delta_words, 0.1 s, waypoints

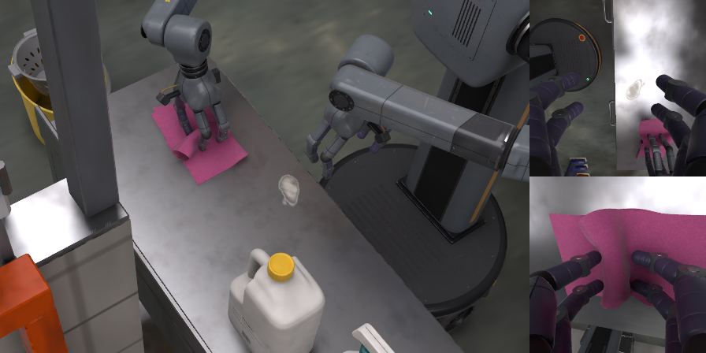R -27 1589 1212, 13 97 -18, -54 23 81, 38, tips 22 -30 176, 22 27 175, -22 28 175, -22 -30 176. L 261 1413 1046, 0 100 0, -84 0 -55, 99, tips 22 59 176, 22 -59 176, -22 -59 176, -22 59 176. Camera 2453, 6 82 57, 100 -7 0

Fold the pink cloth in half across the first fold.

R left 7 down 4 away 14 tipnear 5 ccw 1 tipright 4 open 5t500500500i500504501m500504501r500500500 L left 1 away 1 tipaway 0 open 1t500500500i500500500m500500500r500500500
